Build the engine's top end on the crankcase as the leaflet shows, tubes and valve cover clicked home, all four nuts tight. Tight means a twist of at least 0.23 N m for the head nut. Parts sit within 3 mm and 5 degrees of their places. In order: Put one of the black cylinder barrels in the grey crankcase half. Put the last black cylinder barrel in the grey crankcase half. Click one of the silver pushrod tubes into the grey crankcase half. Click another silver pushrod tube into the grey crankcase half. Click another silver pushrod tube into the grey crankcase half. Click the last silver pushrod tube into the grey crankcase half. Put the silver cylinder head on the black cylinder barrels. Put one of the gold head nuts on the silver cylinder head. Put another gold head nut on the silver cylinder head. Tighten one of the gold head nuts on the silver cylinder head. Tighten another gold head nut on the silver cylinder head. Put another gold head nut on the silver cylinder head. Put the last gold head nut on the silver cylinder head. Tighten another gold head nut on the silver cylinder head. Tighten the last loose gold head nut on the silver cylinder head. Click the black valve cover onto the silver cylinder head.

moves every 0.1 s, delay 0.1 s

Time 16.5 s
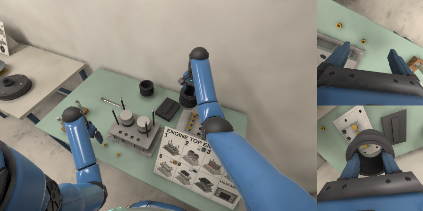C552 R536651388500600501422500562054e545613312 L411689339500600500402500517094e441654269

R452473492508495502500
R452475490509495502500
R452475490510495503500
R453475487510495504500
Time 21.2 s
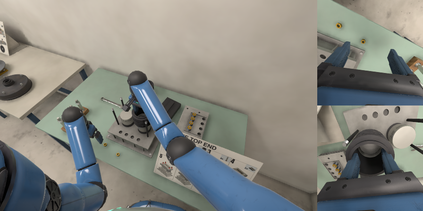C552 R478665364500600501409499542054e518622296 L411689339500600500402500517094e441654269

R500521499
R500520499
R500515499
R500509499
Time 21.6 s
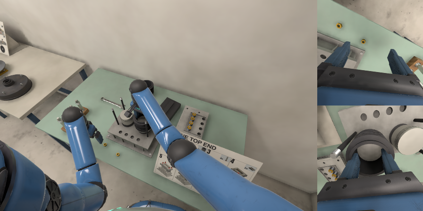C552 R478677364500600500409499542054e519623295 L411689339500600500402500517094e441654269

R499504499500500500500
R499503499
R500499499
R500499499
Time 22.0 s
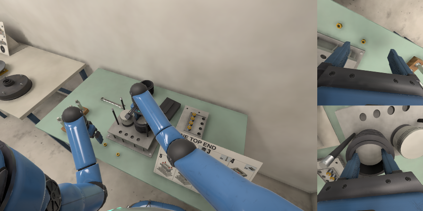C552 R477680365500600500409500542054e518623296 L411689339500600500402500517094e441654270

hold
hold
R500499499500500500490
R500499499500500500490
R500499499500500500490
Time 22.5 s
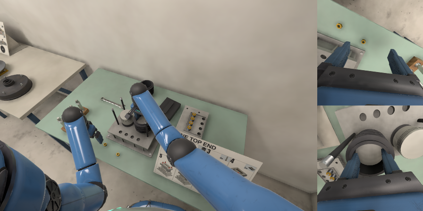C552 R477680365500600500409500542054e518622297 L411689339500600500402500517094e441654270

hold
R500499499500500500487
hold
hold
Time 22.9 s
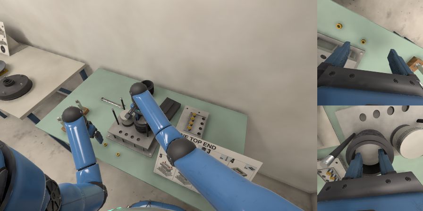C552 R477679365500600500409500542036e518622297 L411689339500600500402500518094e441654270

hold
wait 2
R500488500 L500498512501502500460
R502476499501500500504 L501495527502504501460
R514473497503499500500 L502493539501505501460
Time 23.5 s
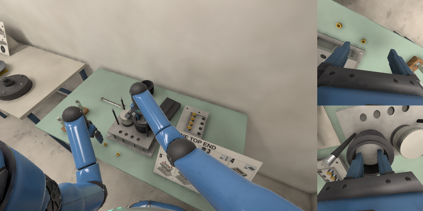C552 R477676365500600500409499542036e519623297 L411688343500600501402500519094e440653274

R529478493505499498500 L502492547499506500500
R541482489507499497500 L503491550499507499460
R547486487508499497500 L503491550500507499466
R550488487509499497500 L503490550500506500500
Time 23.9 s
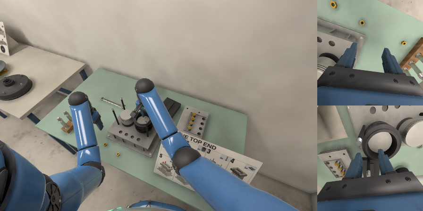C552 R488667362501600508409498540040e525631290 L412685361500600500404500528055e437648288

R550488487510498497500 L503489550500507500500
R550488487511498497500 L502490549501507500500
R550488487511499496500 L502491546501506500500
R550488487510499496500 L502492537501505500500
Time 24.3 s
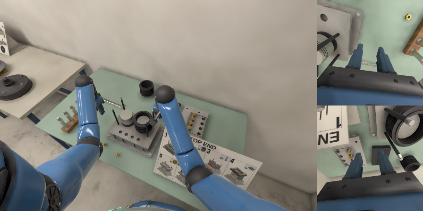C552 R513661356505597526407495537040e538645276 L413681386500600499408501538036e433633312

R549488487508499496500 L501494526501504500500
R549488487507499495500 L500497513
R549487486507499495500
R549486486507499495500
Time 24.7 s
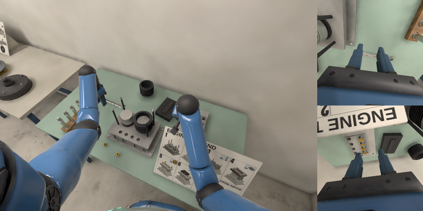C552 R534656350510592538406495535040e547651266 L413679395500600499410501543036e432627318

R549486486508499495500
R549487486508499495500
R550487486508499496500
R550486487509499496500
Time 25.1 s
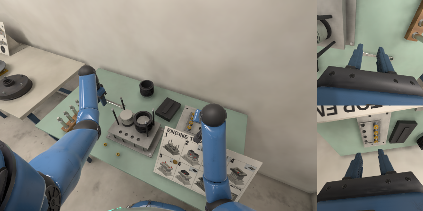C552 R553651345514587547406497533040e552653259 L413679395500600500409500543036e432628318

R549486487509499496500
R547487487509499495500
R544488487508499495500
R535490490506499497500
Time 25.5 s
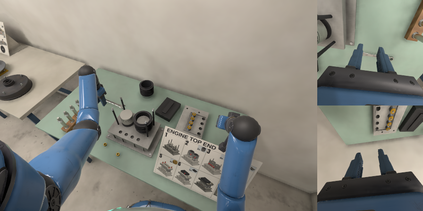C552 R577644338518578560405498530040e557655248 L413679395500600500409500543036e432628318

R524493493505500498500
R512496497
R504498500
hold
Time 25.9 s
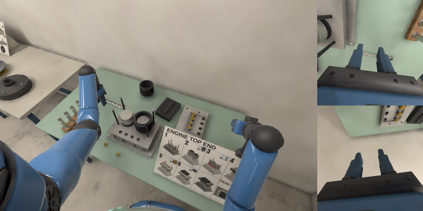C552 R586642336519574565405499530040e558656246 L413679395500600500409500542036e432628318

hold
R500500499
R500500499
L501499500
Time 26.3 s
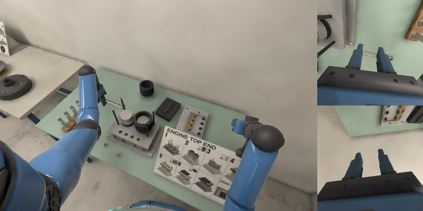C552 R586642336519574565405499530040e558656245 L413679395500600500409500542036e432628318

hold
hold
hold
B500501499
B500504496
